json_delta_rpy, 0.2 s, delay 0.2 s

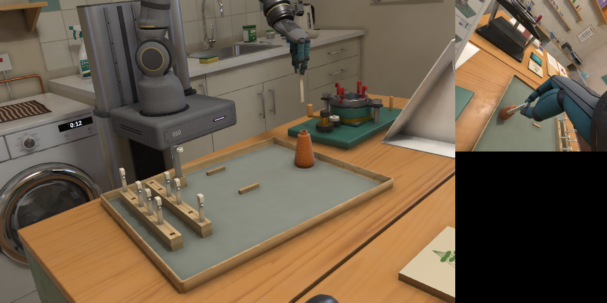R 484 121 1082, 2 2 -100, 94 -35 1, 2, tips 13 28 104, 13 48 106, 6 38 54. Base. Camera 1102 -629 1264, -72 59 -36, 66 75 -9

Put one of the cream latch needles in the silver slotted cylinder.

{"arm": {"position": {"x": -7.0, "y": 34.1, "z": -0.4}, "rotation": {"roll": -0.2, "pitch": -0.5, "yaw": 12.7}, "grip": 0.00}}
